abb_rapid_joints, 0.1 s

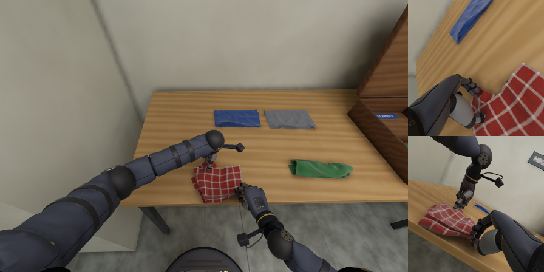R joints -24 37 -33 121 -49 -29 83, 370 -136 35, 46 27 -85, 87 8 49, 0, tips 15 40 123, 23 55 125, 6 55 124, -10 43 56, -22 42 51. L joints 48 5 -71 75 26 -86 57, 516 -21 25, -30 16 -94, -95 3 30, 45, tips 15 -16 124, 24 -77 125, 6 -77 125, -10 -40 66, -22 -39 59. Torso joints 774. Base. Head 0 50. Camera 127 0 681, 64 0 -77, 0 -100 0
T_ROB_R: MoveAbsJ [-24.3,37.5,-33.2,120.8,-48.8,-29.0,83.2], vmax, fine, tool0;
T_ROB_R: g_MoveTo 0.0;
T_ROB_R: Set_thumb [15.3,40.1,123.0];
T_ROB_R: Set_index [22.9,54.9,124.7];
T_ROB_R: Set_middle [6.0,55.0,124.4];
T_ROB_R: Set_ring [-10.4,43.0,56.2];
T_ROB_R: Set_little [-22.4,42.0,50.5];
T_ROB_L: MoveAbsJ [47.6,5.0,-71.0,74.6,25.6,-86.3,57.0], vmax, fine, tool0;
T_ROB_L: g_MoveTo 45.3;
T_ROB_L: Set_thumb [15.1,-16.4,123.9];
T_ROB_L: Set_index [23.9,-76.8,125.0];
T_ROB_L: Set_middle [6.4,-76.7,125.0];
T_ROB_L: Set_ring [-10.1,-39.8,66.3];
T_ROB_L: Set_little [-21.6,-39.1,59.4];
Set_torso [773.7];
Set_base [0.0,0.0,0.0];
Set_head [0.0,50.0];

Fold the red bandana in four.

T_ROB_R: MoveAbsJ [-25.5,39.5,-31.0,120.8,-48.9,-27.4,85.3], vmax, fine, tool0;
T_ROB_R: Set_thumb [16.6,50.0,119.8];
T_ROB_R: Set_index [21.9,49.7,122.7];
T_ROB_R: Set_middle [5.4,51.2,122.8];
T_ROB_R: Set_ring [-10.6,42.7,56.4];
T_ROB_R: Set_little [-21.9,42.0,50.9];
T_ROB_L: MoveAbsJ [47.6,4.8,-71.0,74.1,25.8,-86.0,56.8], vmax, fine, tool0;
T_ROB_L: g_MoveTo 46.3;
T_ROB_L: Set_thumb [15.2,-16.5,123.9];
T_ROB_L: Set_index [24.3,-79.4,126.0];
T_ROB_L: Set_middle [6.4,-77.4,124.9];
T_ROB_L: Set_ring [-10.1,-39.8,66.4];
T_ROB_L: Set_little [-20.7,-39.5,58.6];
Set_base [-0.1,0.0,0.0];
Set_head [0.0,50.1];
